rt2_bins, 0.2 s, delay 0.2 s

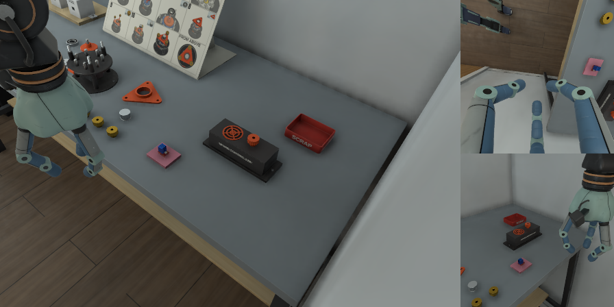R 453 -201 165, 0 -1 -100, 96 -27 0, 39, tips 0 -31 146, 22 13 146, -23 13 146. Base. Camera 350 -593 565, 53 44 -73, 69 -72 7

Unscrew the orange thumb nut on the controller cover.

0 139 141 128 127 127 107 202 128 129 129 129 129 129 128 128 129 128 128 128
